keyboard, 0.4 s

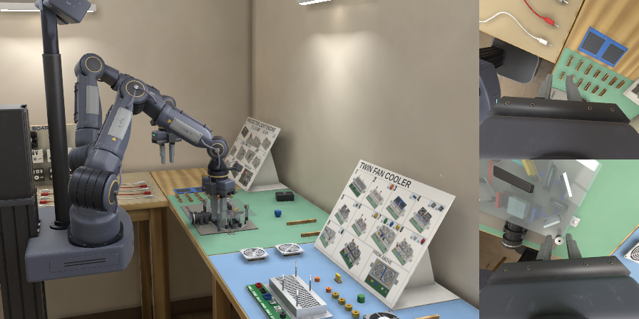R -71 541 1652, 0 100 0, 73 0 -68, 27. L -289 444 2045, 0 100 0, 80 0 61, 27. Base. Camera 605, 0 21 98, 100 0 0

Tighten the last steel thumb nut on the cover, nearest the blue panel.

R> q24
